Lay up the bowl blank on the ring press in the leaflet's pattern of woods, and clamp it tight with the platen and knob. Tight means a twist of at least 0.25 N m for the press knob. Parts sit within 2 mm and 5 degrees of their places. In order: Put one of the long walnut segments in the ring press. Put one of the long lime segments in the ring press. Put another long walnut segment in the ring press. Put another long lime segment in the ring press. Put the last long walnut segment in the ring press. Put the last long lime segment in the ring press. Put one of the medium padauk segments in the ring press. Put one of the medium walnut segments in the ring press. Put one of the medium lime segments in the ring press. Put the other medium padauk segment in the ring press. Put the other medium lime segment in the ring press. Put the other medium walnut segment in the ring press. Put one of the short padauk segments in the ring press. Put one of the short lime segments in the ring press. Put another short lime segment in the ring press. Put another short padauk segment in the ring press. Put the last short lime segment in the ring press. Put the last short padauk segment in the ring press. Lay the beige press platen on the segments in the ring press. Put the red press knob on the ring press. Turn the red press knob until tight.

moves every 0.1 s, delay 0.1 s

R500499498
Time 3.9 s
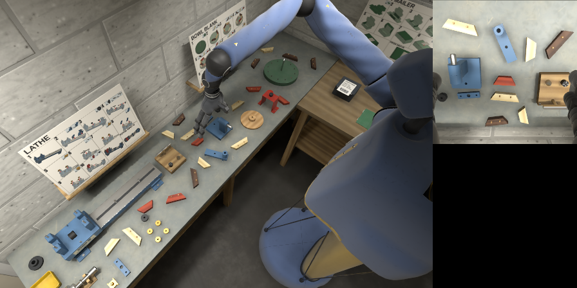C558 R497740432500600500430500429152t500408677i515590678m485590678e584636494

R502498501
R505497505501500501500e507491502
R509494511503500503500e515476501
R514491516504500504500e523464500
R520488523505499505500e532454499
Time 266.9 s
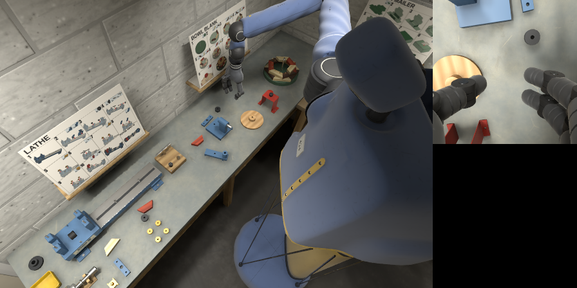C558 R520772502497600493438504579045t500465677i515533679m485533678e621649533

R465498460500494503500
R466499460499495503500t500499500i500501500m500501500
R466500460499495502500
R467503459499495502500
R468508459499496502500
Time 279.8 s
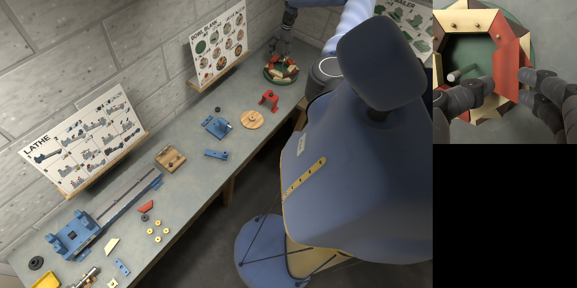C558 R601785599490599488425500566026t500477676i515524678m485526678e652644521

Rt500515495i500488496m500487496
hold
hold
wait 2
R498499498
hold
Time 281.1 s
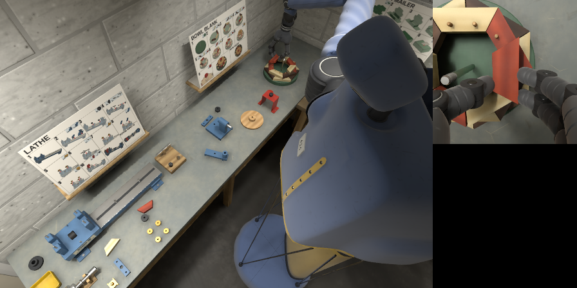C558 R600787600490599488424500565026t500476676i515524678m485526678e650645522

R501504498
R501504498
R500503498
R499502498
R500502498
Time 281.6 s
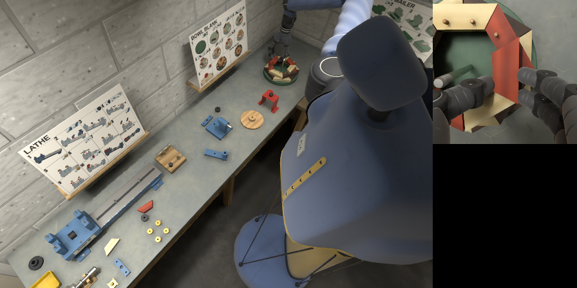C558 R600789600490599488424500565026t500476676i515524678m485526678e650646522

R500503499
R500503499e490508505
R499503498e491509504
R499502498
R500502498t500517494i500487496
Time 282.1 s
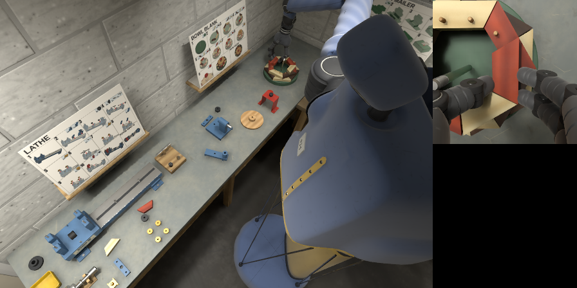C558 R600791600490599489424500565026t500476676i515524678m485526678e649648522

Rt500520492i500485495m500485496
Rt500522491i500483494m500483495
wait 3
R499501498t500517494i500487496m500487497
Rt500506498i500495499m500495499
Rt500499500i500501500m500501500
Rt500498500i500502500m500502500
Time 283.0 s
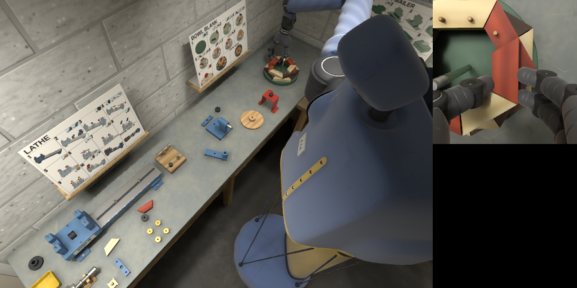C558 R600791600490599489424499565027t500475676i515524678m485526677e650648522

R500500498t500497500i500503500m500504500
R500500498t500497500i500504500m500505501
Rt500495500i500504500m500506501
Ri500504500m500507501
Rm500506501
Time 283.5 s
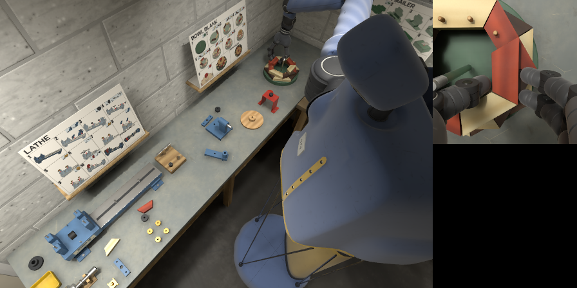C558 R600791600490599489424500565039t500469677i515529678m485532678e649648523

Rm500502501
Rm500497500
hold
hold
hold
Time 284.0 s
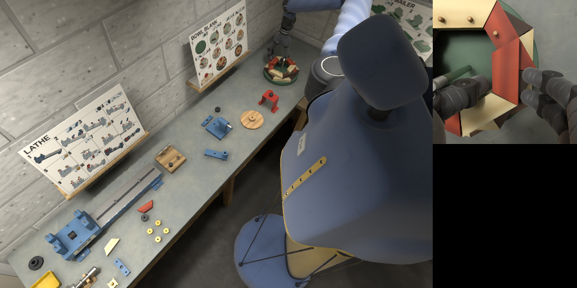C558 R600792600490599488424500565041t500468677i515531678m485532678e649648523

R500493499
R500487500
R501480500
R500475499
R498472496500498500500
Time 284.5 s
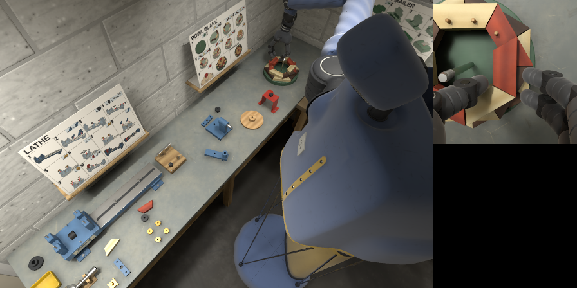C558 R600784600490599489424500565040t500468677i515531678m485531678e652644521

R494473492500496500500
R486479482501492501500
R479485470501487501500t500499500i500501500e505495497
R473490460501483501500e507497496
R469493455501482502500t500497500i500503500m500503500
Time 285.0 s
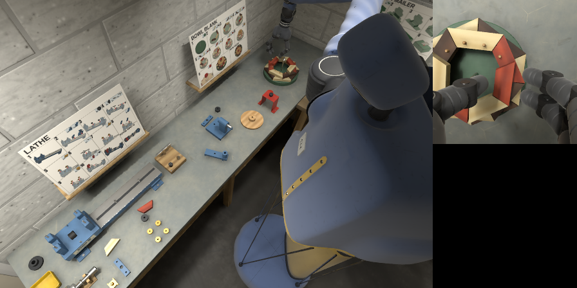C558 R592774588491599489413497549041t500467677i515531678m485531678e658638517

R469496454501483502500i500502500
R469496453501484502500t500496500i500504500m500504500
R471497453501485502500t500496500i500504500m500504500e500500500
R471498454501485502500i500504500m500504500e499503501
R471498453500485502500t500495500i500505500m500505500e495502503
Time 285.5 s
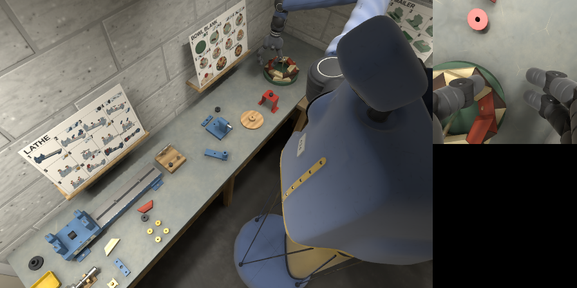C558 R576772563491599490402493520052t500462677i515537678m485537678e662636515

R471498453500485502500e493501504
R470498454501485502500t500494500i500505500m500505500e491501505
R469498455501485501500t500496500e487503508
R467498456501485501500t500495500i500505500m500505500e484505510
R466498456501485502500i500504500m500504500e481504511
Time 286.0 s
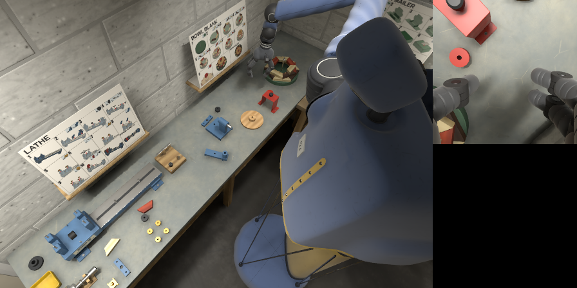C558 R559772539492599490401491492065t500455677i515543678m485543678e658636517

R466499456500485502500t500495500i500505500m500505500e480505512
R466498457500485502500i500504500m500504500e475506513
R466498458501485501500t500496500i500505500m500505500e472508514
R465498458501484501500t500497500i500504500m500504500
R463497457501484502500t500496500i500504500m500504500
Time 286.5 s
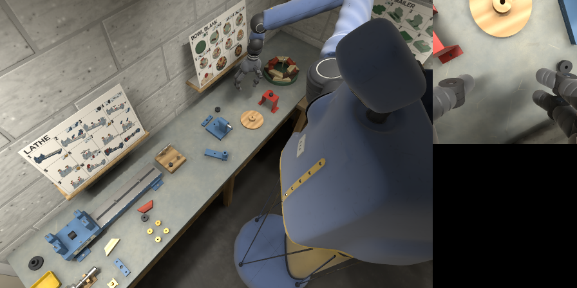C558 R540772515492599490408489463077t500449677i515549678m485549678e644639525

R465498458501485502500t500496500i500504500m500504500
R466498459501485501500t500496500i500504500m500504500
R465498458501485501500t500496500i500504500m500504500
R465498458501485502500t500496500i500504500m500504500
R465498457501485502500t500496500i500504500m500504500
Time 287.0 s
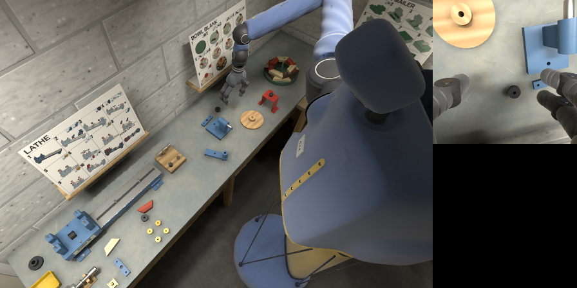C558 R521771493492599490423488438089t500443677i515555678m485555678e621644532

R467498456501485501500t500497500i500503500m500503500
R467498455501485501500t500496500i500504500m500504500
R467498455501485502500
R468499455501485502500t500497500i500504500m500504500e446511503
R469499455501486501500t500497500i500504500m500504500e444509501
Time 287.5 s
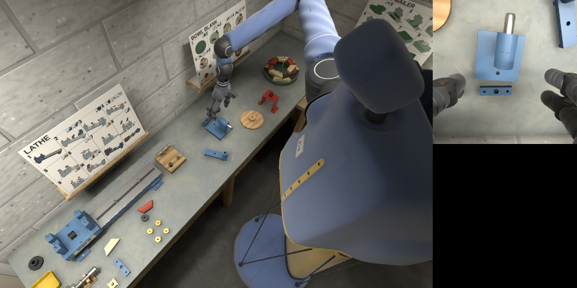C558 R504771472493599491442488420098t500439677i515559678m485559678e598650536

R471500455501486501500t500497500e442509498
R473501455501486501500t500496500i500504500m500504500e443510495
R472499454501486502500
R472499453501486502500t500495500i500504500m500504500
R473500451501486501500t500497500
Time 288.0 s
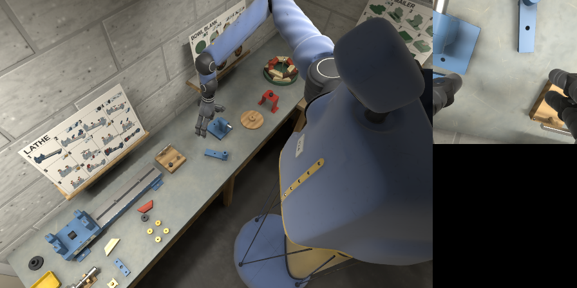C558 R486772445493599491468489406109t500433677i515565678m485565678e557657532

R474501451501486501500t500496500i500504500m500504500
R475501452501486501500
R474500452501486502500t500496500i500504500m500504500e444507476
R473499452501487502500
R473500452501487501500t500496500i500504500m500504500
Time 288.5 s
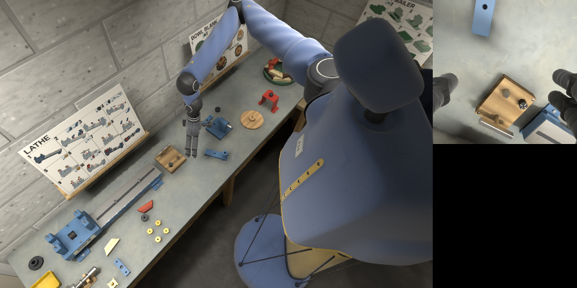C558 R471773419494599491494491401119t500428677i515570678m485570678e522662519

R473501452501486501500
R474501453501486502500t500497500i500504500m500504500e453503467
R474501453501487502500t500497500e451489464
R474500454501487501500i500503500m500503500e453488462
R474500453501486501500t500497500i500503500m500503500e458497462
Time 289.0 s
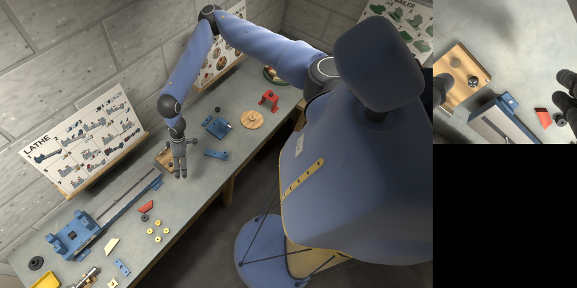C558 R457774396494599492518493402128t500424677i515575679m485574678e498662502

R475499452500486502500e463502462
R475499454500486502500t500497500i500503500m500503500e467502462
R474499453501486502500e467502459
R474501452501486501500t500498500i500502500m500502500e468502457
R474502452501487501500e471503457
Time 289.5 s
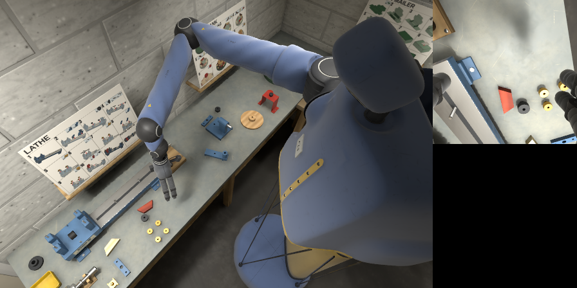C558 R442775370495600492543495410136t500420677i515579679m485579679e476661479

R472501453501487502500t500499500i500501500m500501500e474502457
R473501454501487502500e476502456
R474503454500487502500e478502456
R472503454500488502500
R471502455501488502500
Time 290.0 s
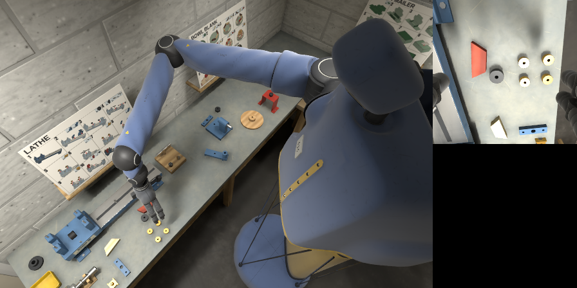C558 R426777345495600492565497424139t500418677i515580678m485580678e461661453

R471504456501488501500
R470508457500489501500
R471512458500490502500
R471516459500490502500e490507449
R472518461500491502500
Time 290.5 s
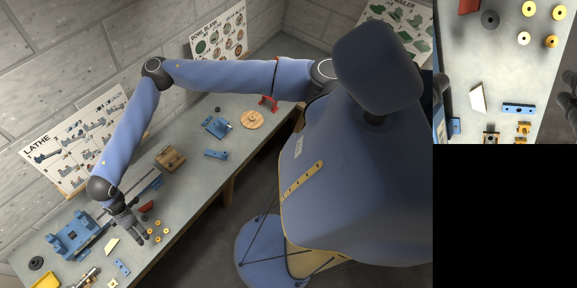C558 R408783319497600492581498441139t500418677i515580678m485580678e451664420

R474518465500492502500
R479516471500494502500
R483512477500496502500
R489508485500497502500
R494504491
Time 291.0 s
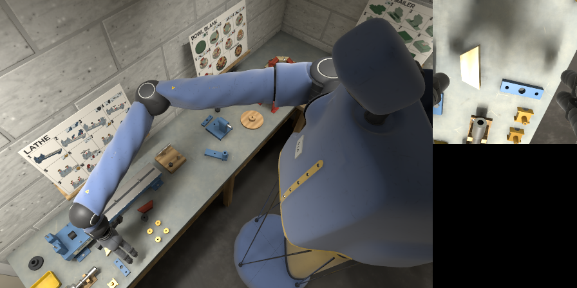C558 R397791305496600492587499451139t500418677i515580678m485580678e450668400

R497501496500499501500
hold
hold
hold
hold
hold
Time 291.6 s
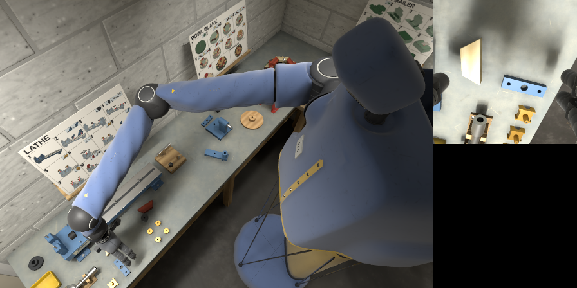C558 R396792304496600492587500451139t500418677i515580678m485580678e450668398

R503499499
hold
hold
hold
R501503500
R500507501
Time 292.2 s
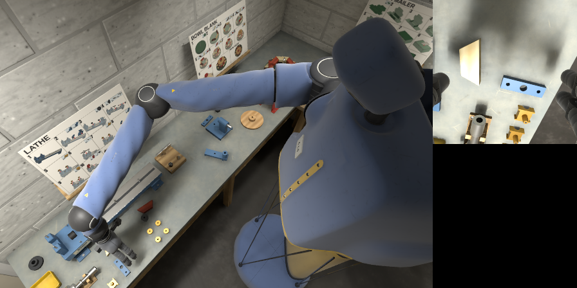C558 R396793304496600492587500451139t500418677i515580678m485580678e450669399

R499513502
R497517503
R498518502
R500515500
R501514499
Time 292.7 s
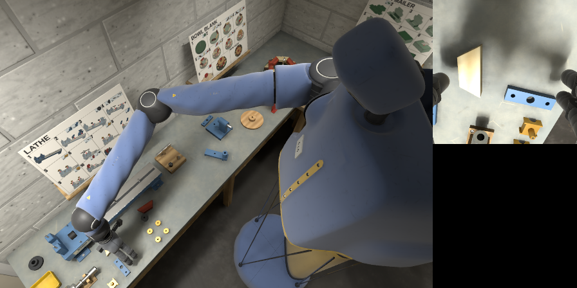C558 R395802305496600492587500451139t500418677i515580678m485580678e451674397

R502513499
R502511500
R501508500
R501503500
R501500499
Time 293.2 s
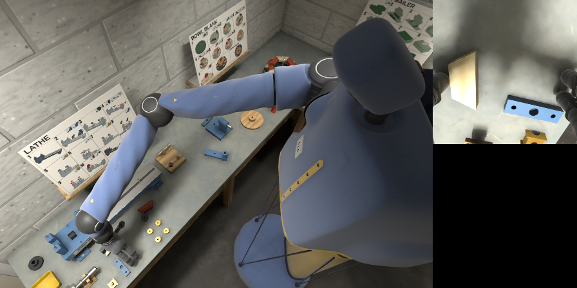C558 R395807305496600492587500451139t500418677i515580678m485580678e452678396

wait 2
Rt500503500i500497500m500497500
Rt500507501i500496501m500496501
Rt500503500i500498500m500498500
Rt500506501i500496501m500496501
Rt500514502i500489502m500489502
